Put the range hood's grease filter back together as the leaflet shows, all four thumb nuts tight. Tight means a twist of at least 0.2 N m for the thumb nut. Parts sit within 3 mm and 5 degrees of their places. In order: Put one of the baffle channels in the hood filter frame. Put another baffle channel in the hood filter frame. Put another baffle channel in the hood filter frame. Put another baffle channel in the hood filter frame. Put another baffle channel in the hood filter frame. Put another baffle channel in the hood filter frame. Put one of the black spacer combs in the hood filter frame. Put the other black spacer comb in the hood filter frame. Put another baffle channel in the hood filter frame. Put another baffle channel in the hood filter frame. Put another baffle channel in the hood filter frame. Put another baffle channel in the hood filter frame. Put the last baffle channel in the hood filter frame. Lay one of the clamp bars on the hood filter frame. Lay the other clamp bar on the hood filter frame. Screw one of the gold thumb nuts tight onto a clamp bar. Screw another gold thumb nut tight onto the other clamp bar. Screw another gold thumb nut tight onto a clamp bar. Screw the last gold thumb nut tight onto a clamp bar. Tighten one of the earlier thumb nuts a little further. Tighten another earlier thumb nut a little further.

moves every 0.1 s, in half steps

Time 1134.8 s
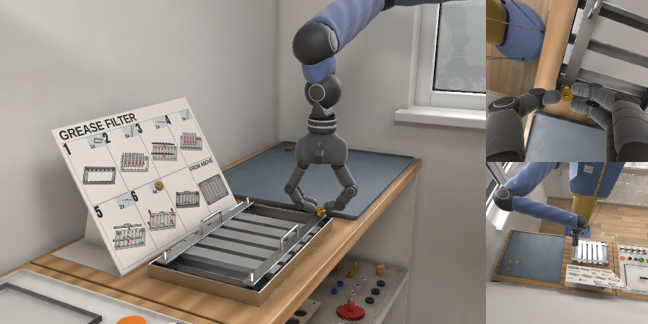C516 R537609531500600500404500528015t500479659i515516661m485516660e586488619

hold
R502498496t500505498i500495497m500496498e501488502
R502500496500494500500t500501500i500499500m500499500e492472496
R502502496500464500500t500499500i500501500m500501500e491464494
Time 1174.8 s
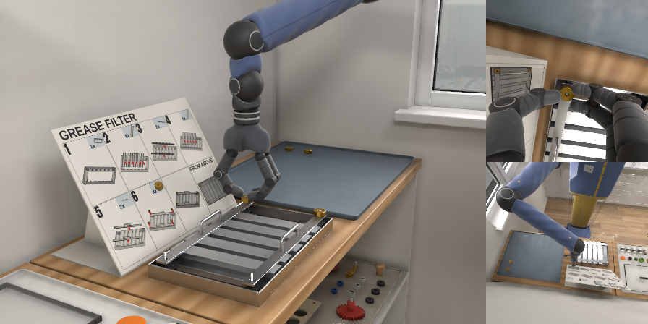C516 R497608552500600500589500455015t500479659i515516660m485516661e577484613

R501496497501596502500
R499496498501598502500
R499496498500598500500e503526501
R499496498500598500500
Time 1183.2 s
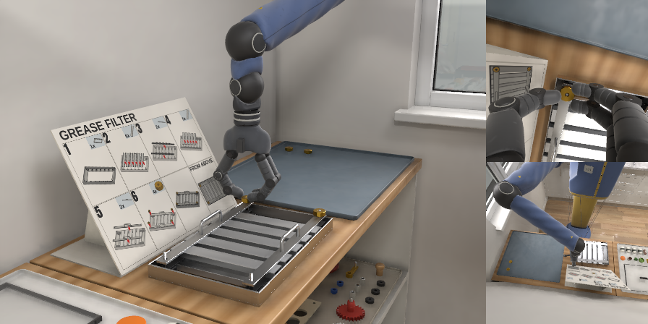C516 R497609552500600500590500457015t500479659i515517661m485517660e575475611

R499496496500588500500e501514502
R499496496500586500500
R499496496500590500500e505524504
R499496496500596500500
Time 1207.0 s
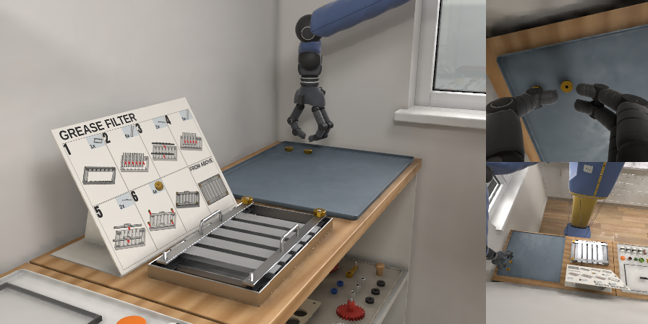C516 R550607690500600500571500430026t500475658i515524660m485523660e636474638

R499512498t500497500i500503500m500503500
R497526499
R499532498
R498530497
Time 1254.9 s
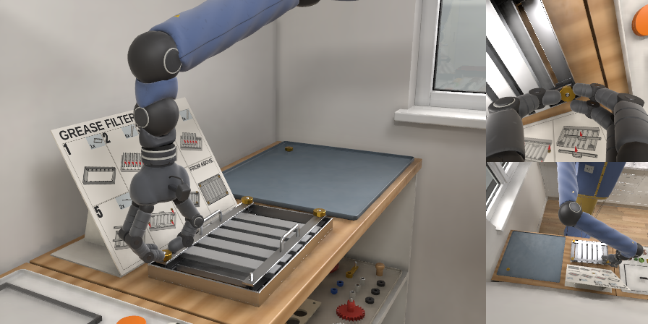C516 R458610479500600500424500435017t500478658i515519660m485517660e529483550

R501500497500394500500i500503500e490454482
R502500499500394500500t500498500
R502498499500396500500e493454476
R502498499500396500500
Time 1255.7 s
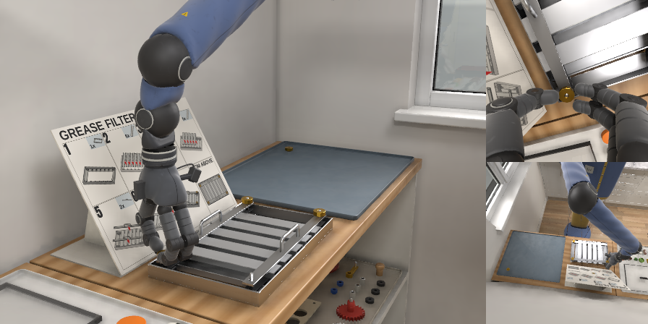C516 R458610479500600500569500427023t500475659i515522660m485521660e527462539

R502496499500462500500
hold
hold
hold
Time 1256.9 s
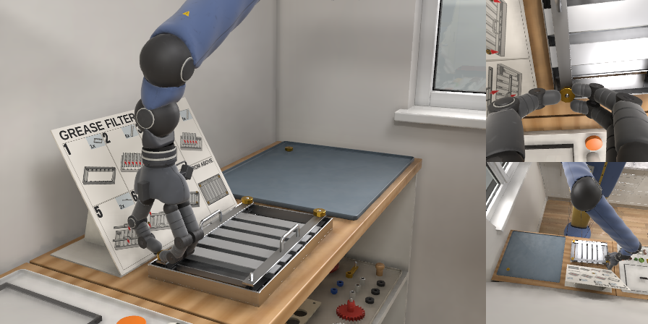C516 R458610479500600500580500440015t500479658i515517660m485517660e526459537

R502498499500512500500t500514493i500489494m500489495e500530514
R501498497500536500500e505568543
R502498499500554500500i500488494e506578544
R502498499500560500500
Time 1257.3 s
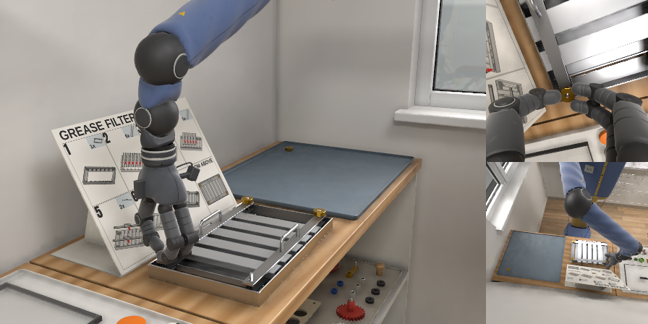C516 R458610479500600500559500420015t500479658i515517661m485517660e527469544

R501498497500560500500
R501498497500560500500
R499498498501560502500
R499498498501560502500
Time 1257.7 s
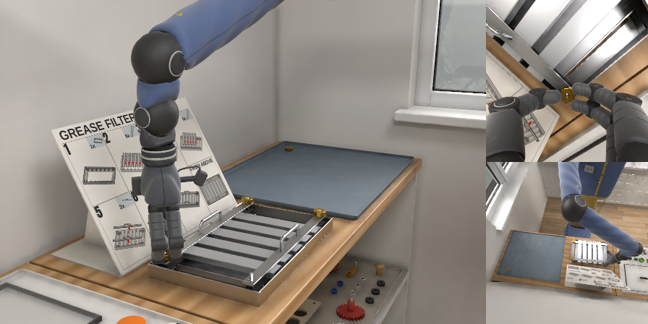C516 R458610479500600500519500402015t500479659i515517661m485517661e528476548

R499498498500546500500
R499498498500522500500
hold
hold
R499498498500502500500t500510495i500491495m500491495
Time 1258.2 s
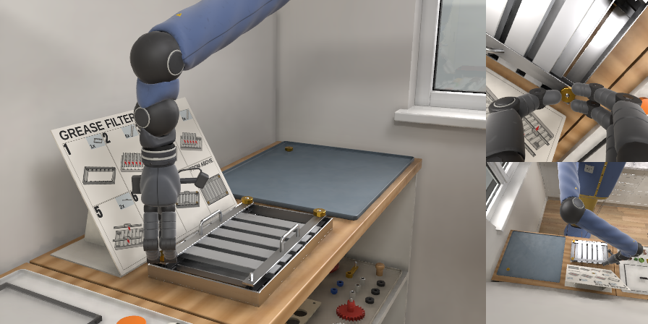C516 R458610479500600500504500400015t500479659i515517661m485517661e529479549

R499496498t500503498i500497498m500497498
R499494498t500499500i500501500m500501500
Rt500498500i500502500m500502500
R499490498t500496500i500504500m500504500
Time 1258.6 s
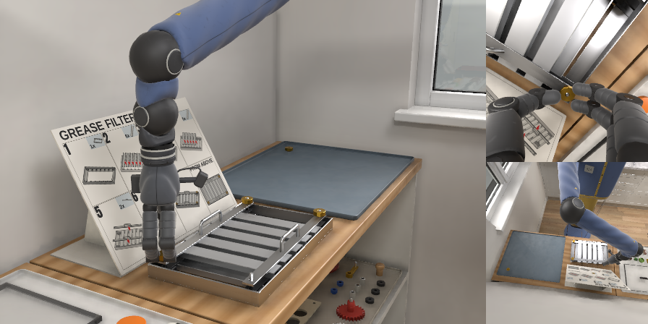C516 R458609479500600500503500400017t500478658i515518661m485518661e529479549

R502486499t500495500i500505500m500505500
R508472509t500497500i500505499m500505500
R519462524t500499500
R535466551500498500500e524472556
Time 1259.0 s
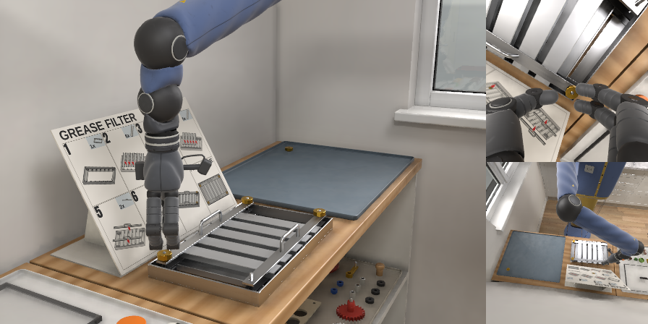C516 R461604483500600500503500400026t500475658i515523660m485523661e530475553

R551478574500494500500e535472575
R559486588500488500500
R561492589499484498500
R561496589499482498500
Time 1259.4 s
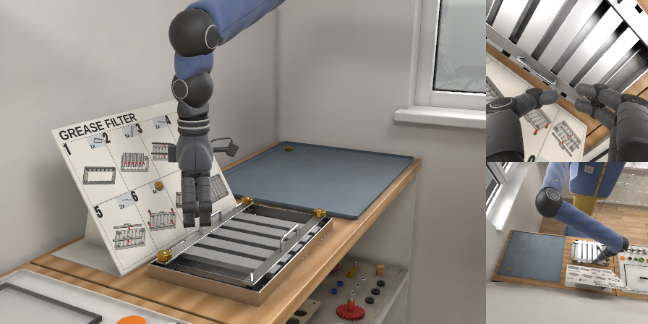C516 R473601503499600500513500401026t500475658i515524660m485524661e540470572

R560498587502482499500e551480577
R560498587502480499500e552478571
R558498584501480497500e556480571
R557498589499478498500e562484572
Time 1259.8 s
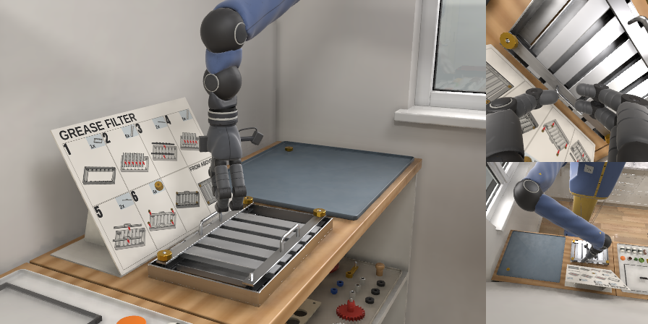C516 R486601522499600500528500404026t500475658i515524660m485524661e552465588

R555498591499476498500e561488567
R552496593502476499500e560486563
R549498592502476499500e561484557
R545498593502476499500e566482557
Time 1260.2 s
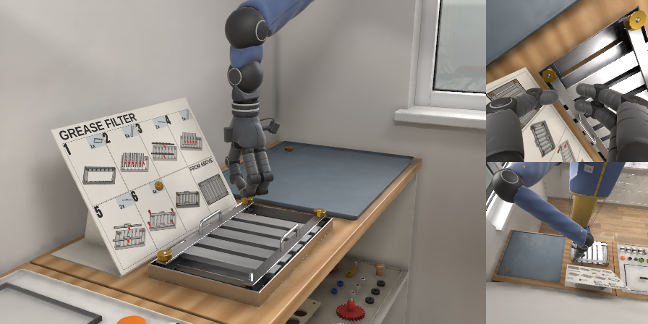C516 R498601544500600500546500411026t500475658i515524660m485524661e567460603

R542498592500476500500e565486552
R538496598500474500500e566486549
R537496596501474497500e562488544
R537498596501474497500e558490538
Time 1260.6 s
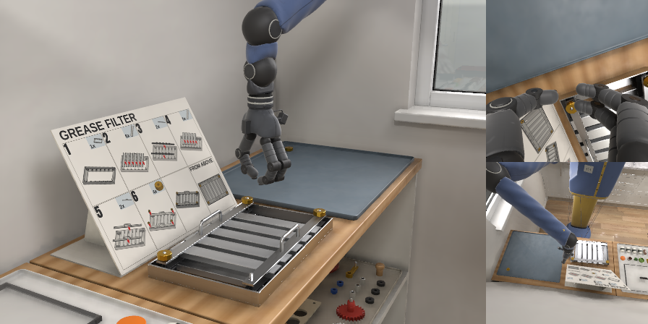C516 R506601566500600500562500422026t500475658i515524660m485524661e581457614

R535498597502474499500e559488537
R535496597501474502500e567506541
R536498597500474500500e576522547
R535498600500474500500
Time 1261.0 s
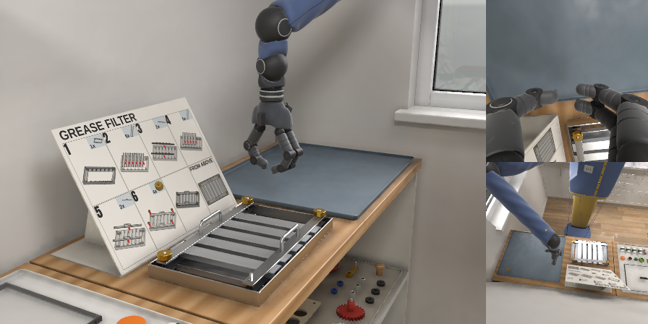C516 R514601588500600499577500436026t500475658i515524660m485524661e597456624

R535498600502474499500e566522535
R533496597502474499500e567528534
R534498598502474499500e560514527
R529496599503474501500e555518523
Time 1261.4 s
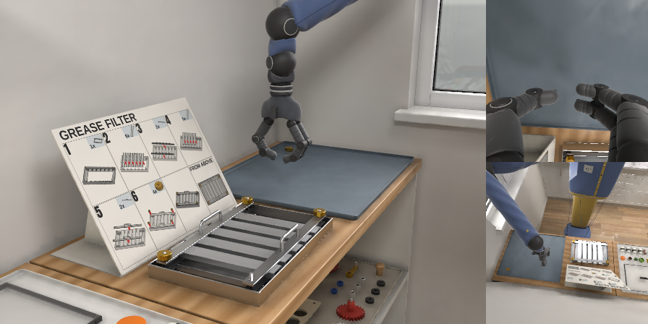C516 R521602608500600499587499451026t500475658i515524660m485524661e612460631

R527496598501476502500e554522521
R528498600500476500500e546516517
R524496602502476499500e528506510
R519496601503478501500e526516509
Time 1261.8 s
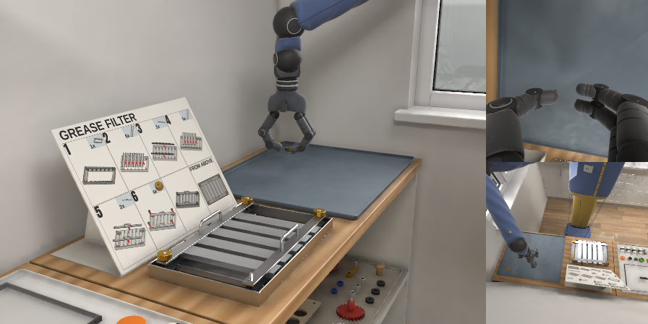C516 R527601634500600499596500471026t500475658i515524660m485524661e622462634

R516496601503478501500e527528511
R516496603502478499500e511518505
R514498605502480499500e498514501
R508496604503480501500e498526501
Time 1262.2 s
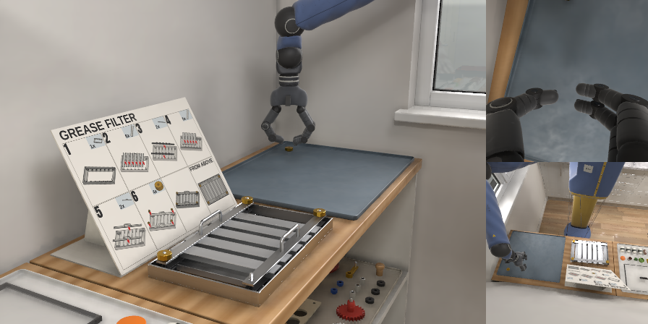C516 R530601657500600499599500487026t500475658i515524660m485524661e626465636

R510496602503482501500e493528500
R513498603503484501500
R510494602501486502500
R511498600502490499500e464536493
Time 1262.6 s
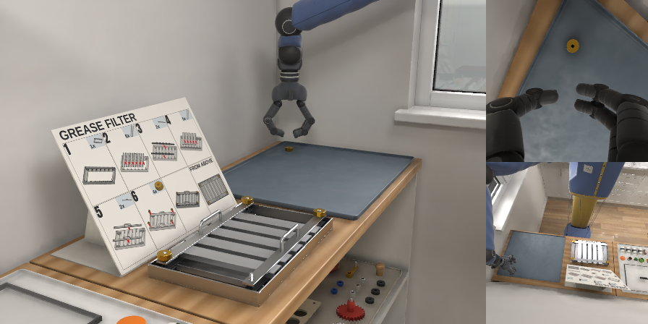C516 R533601681500600499600500499026t500475658i515524660m485524661e624469635

R511502597503494501500e460544491
R511510582503498501500e454540486
R509514562
R505520535
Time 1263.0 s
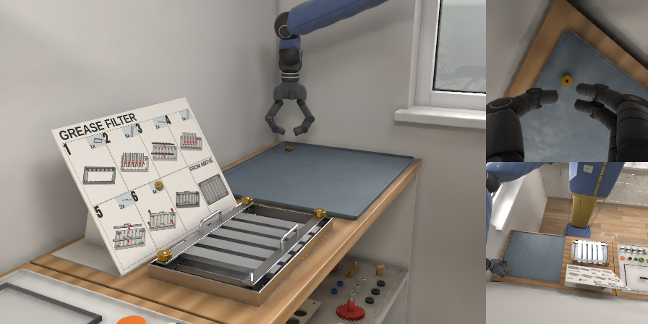C516 R534604698500600499600500500026t500475658i515524660m485524661e616476633

R502518513
R503514501
hold
hold
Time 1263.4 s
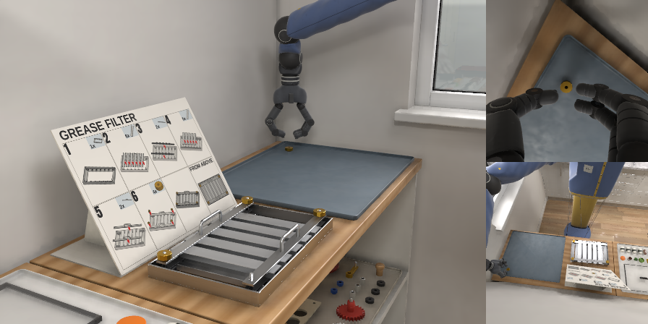C516 R535607700500600500600500500026t500475658i515524660m485524661e614478633

hold
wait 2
R500494493
hold
hold
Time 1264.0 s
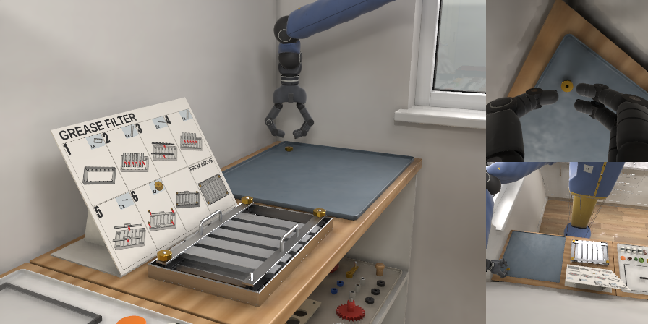C516 R534607699500600500600500500026t500475658i515524660m485524661e615478633

R502496496
hold
R502498496t500497500i500503500m500503499
R499512496
R498526497
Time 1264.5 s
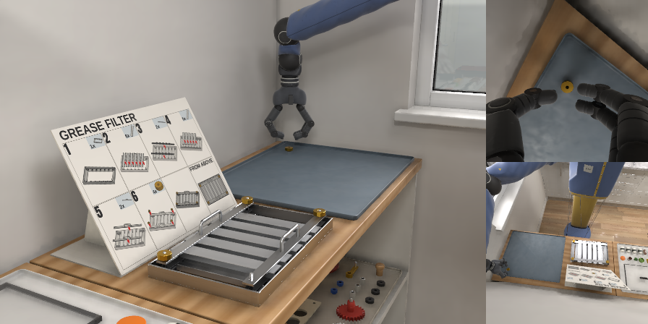C516 R534609699500600500600500500031t500472658i515526660m485526660e614479633

R498532497m500501500
R501530497
R502524496
R502516496
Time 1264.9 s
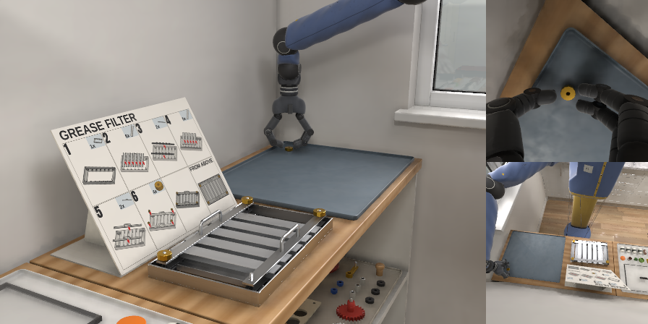C516 R534616699500600500600500500032t500472658i515526660m485526660e612484632

hold
R502498496
hold
hold
Rt500505500i500495500m500496500
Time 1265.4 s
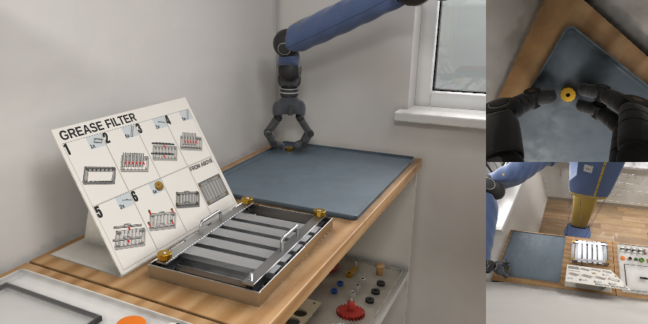C516 R534617699500600500600500500032t500472658i515526660m485526660e611485632

Rt500506500m500495500
Ri500495500
Rt500503500i500495500m500495500
Rt500502500i500495500m500495500
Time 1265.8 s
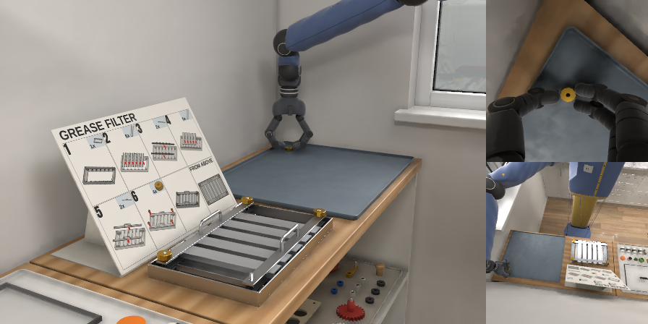C516 R534617699500600500600500500022t500477658i515522660m485522660e611485632

Rt500502500i500495500m500495500
Rt500503500i500495500m500495500
Rt500504500i500495500m500495500
Rt500500499i500499499m500499499
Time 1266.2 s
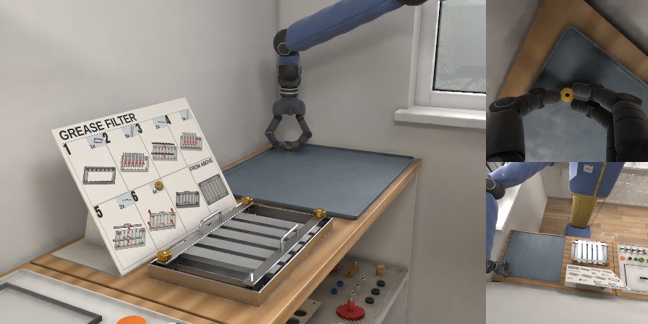C516 R534617699500600500600500500015t500479659i515517661m485517661e612485632

Rt500502498i500497498m500498498
Rt500505496i500495496m500496497
hold
R502492496t500506497i500494497m500495498
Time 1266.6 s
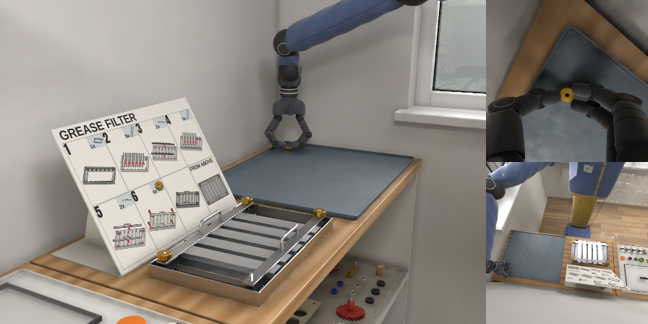C516 R534617699500600500600500500015t500479658i515517660m485517660e611485632

R502468496
R500444490
R495432462500494500500
R493436430500488500500
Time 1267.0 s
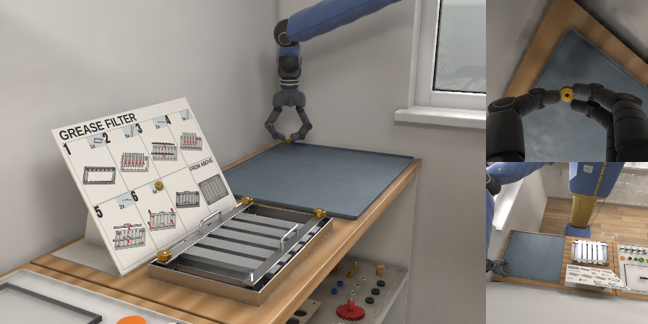C516 R533608696500600501600500502015t500479658i515517660m485517660e616478634

R490452408499482498500
R486474395499476498500
R484490392499472498500
R485496391497470499500
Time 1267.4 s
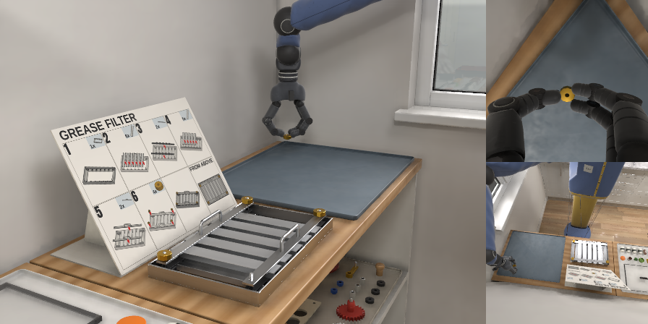C516 R531601677500600501599500516015t500479658i515517660m485517660e624470636

R485496391497468499500e496488498
R487496390497466499500e493488497
R486496388497464499500e491492497
R485496391498464501500e485494496
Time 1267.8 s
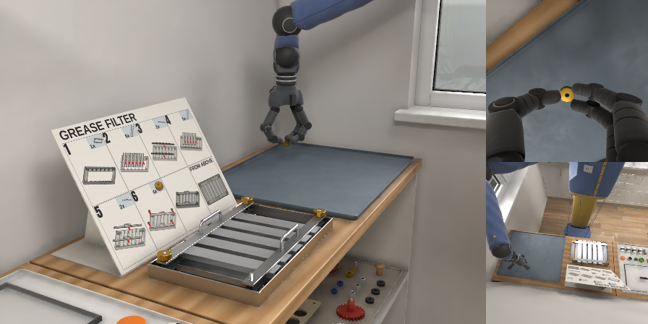C516 R527601651500600501590500544015t500479658i515517660m485517660e625466636

R487498393499462498500e478492493
R487496397499462498500
R486498398499462498500
R485496401498464501500
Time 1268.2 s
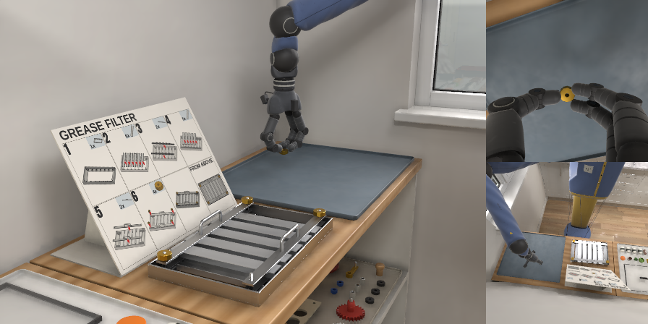C516 R524601629500600501574499568015t500479658i515517660m485517660e620463634

R487496404498464501500
R490496405497462499500e468492488
R487496404499462498500e461492486
R488498406500464500500e457496484
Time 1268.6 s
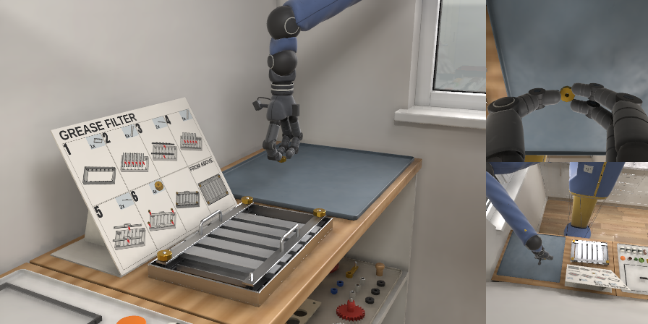C516 R521601608500600500552500586015t500479658i515517660m485517660e613461631

R488498409500464500500
R488496409499462498500
R489496410499464498500
R490496408498464501500
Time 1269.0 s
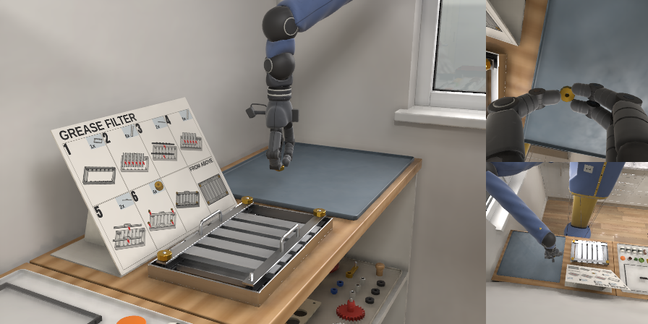C516 R518601588500600501526499597015t500479658i515517660m485517660e603460627

R490498408498462501500e451498475
R488498409500462500500e446494472
R487496407500464500500e444496468
R487496407499464498500e447496469
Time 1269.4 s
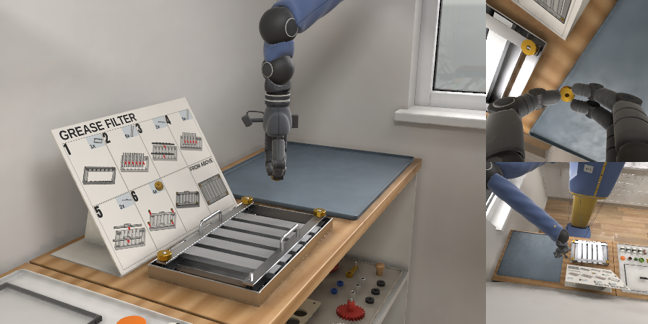C516 R515601568500600501497499600015t500479658i515517660m485517660e591458620

R488496406499462498500
R488496406500464500500
R486496403498464501500
R486498403498464501500
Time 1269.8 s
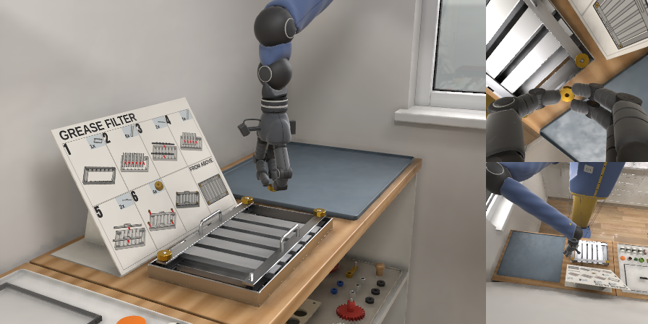C516 R512601547500600500469500595015t500479658i515517660m485517660e578457612

R488498401500462500500e439498450
R487498397499462498500e433496442
R488498394499464498500
R487498393500464500500
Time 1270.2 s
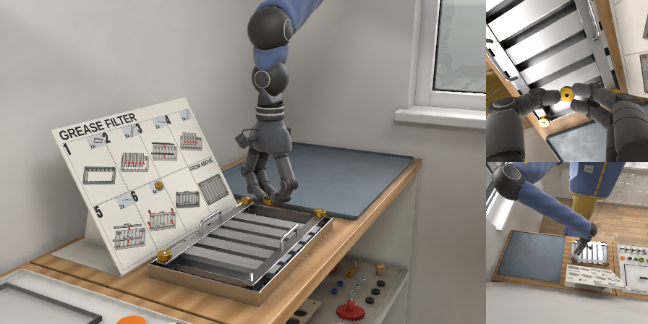C516 R509601528500600500446500584015t500479658i515517660m485517660e563456598

R487498390498466501500
R485496391498468501500
R486498393500468500500
R485498391500470500500
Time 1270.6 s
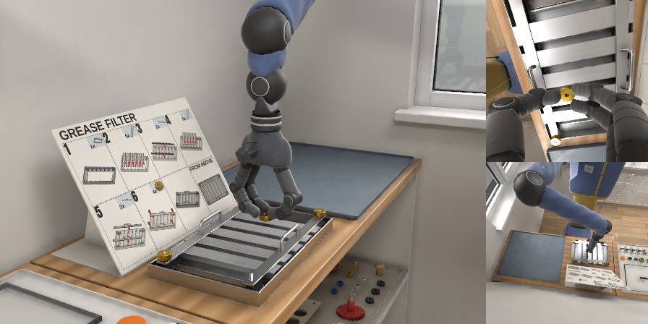C516 R506601505500600500426500568015t500479658i515517660m485517660e548457582

R485498391500472500500
R485498391498474501500e449504416
R486498395498484501500
R485498398500492500500
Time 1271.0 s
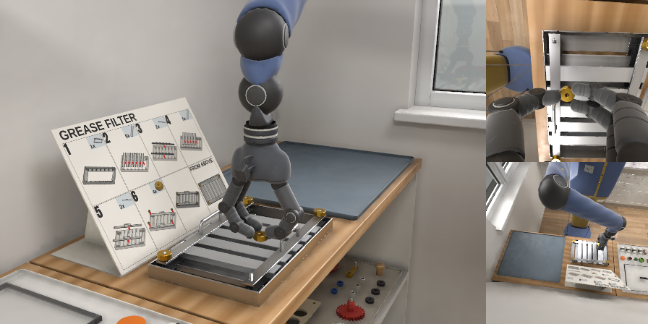C516 R503601481500600500414500551015t500479658i515517660m485517660e537458563

R489500410
R492504428
R494508449
R497510471
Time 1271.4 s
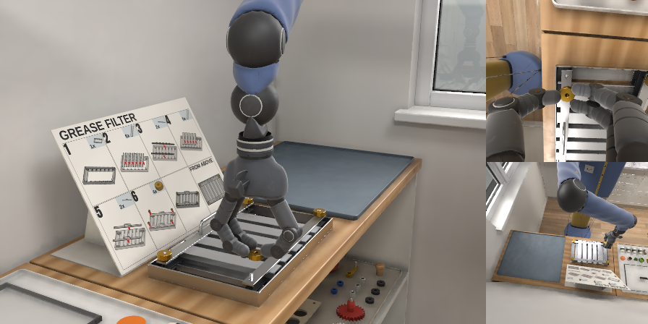C516 R500603462501600500413500549015t500479658i515517660m485517660e530461550

R500506486
hold
hold
hold
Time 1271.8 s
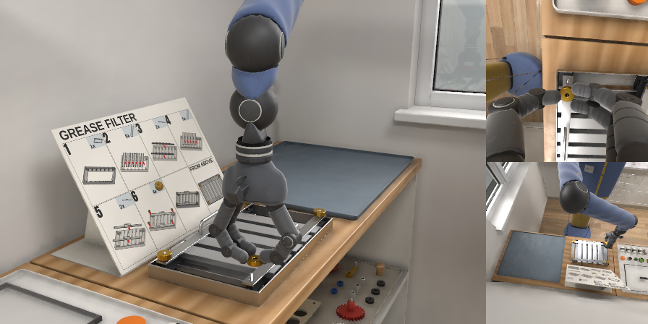C516 R500604461501600500413500549015t500479658i515517660m485517660e530462548

Rt500506498m500494497
hold
R502498499
R503498501
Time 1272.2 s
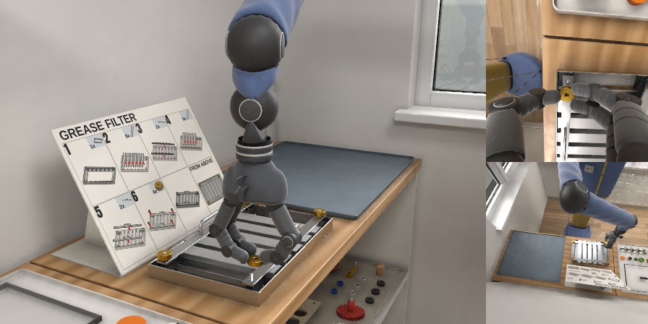C516 R500604461500600500413500549015t500479659i515516660m485516660e530462549

hold
hold
hold
R499498496
R497498492
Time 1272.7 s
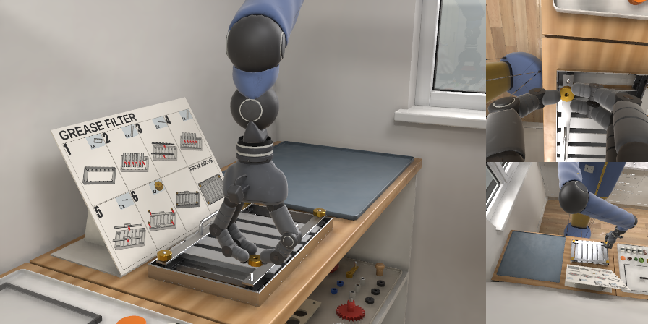C516 R500604461500600500413500549015t500478659i515516660m485516660e530462549

R496500491
R495500489
R495500489
R495500489
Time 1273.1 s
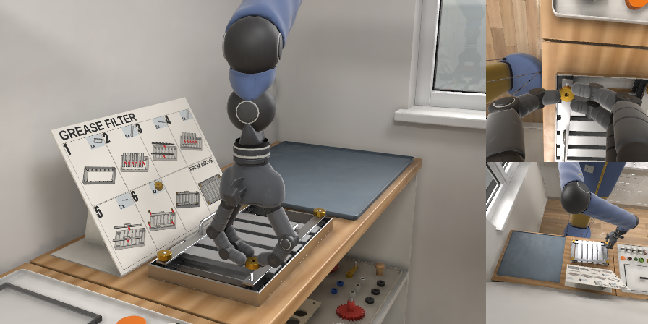C516 R499604459500600500413501549015t500478659i515516660m485516660e529462547

R496502491
R499506496
R502508499
R502506499
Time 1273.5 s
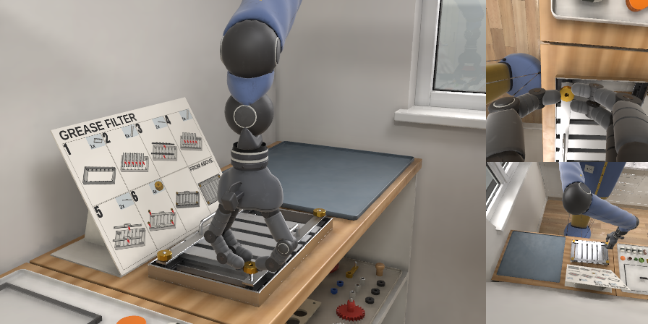C516 R498606458500600500413500549015t500478659i515516660m485516660e528464546

R502506499
R502508499
R502510499
R502508499
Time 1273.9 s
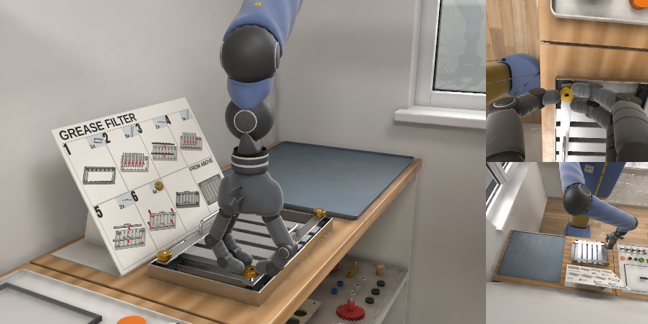C516 R498608458500600500413501549015t500478659i515516660m485516660e528465545

R502506499
R500506500501500502500
R502498499
R502496499500500500500
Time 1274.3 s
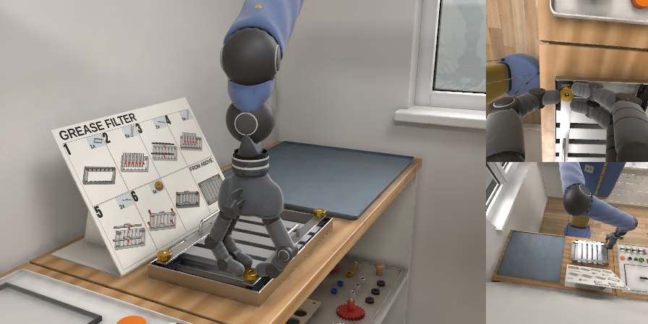C516 R498608458500600500413500549015t500478659i515516660m485516660e528465545

hold
hold
hold
hold
R500498500501542502500t500507496
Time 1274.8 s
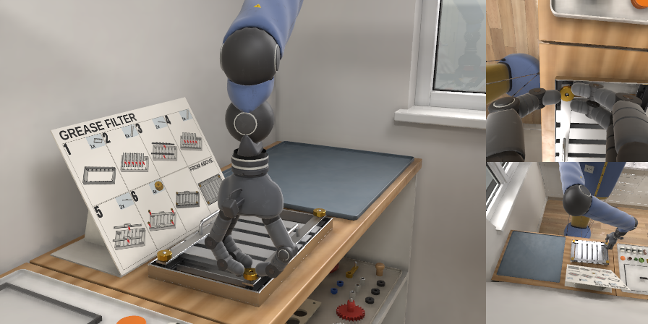C516 R498608458500600500413501549015t500479659i515516661m485516660e528465545

R500498500501584502500t500508496m500494497
R500498500500598500500
R500498500500600500500
R500498500501600502500
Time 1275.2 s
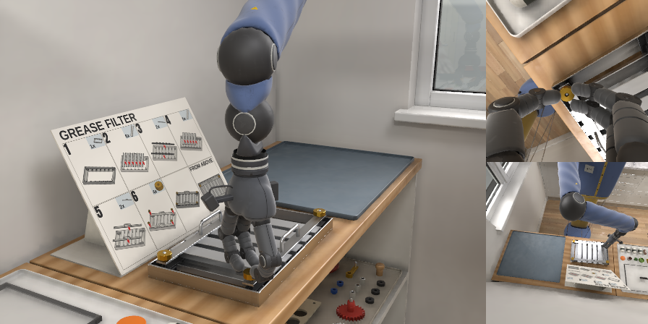C516 R498608458501600500465500594015t500479659i515516661m485516660e529475550

R500498500501600502500
R502498499501598502500
R502498499501596502500
R500498500500596500500
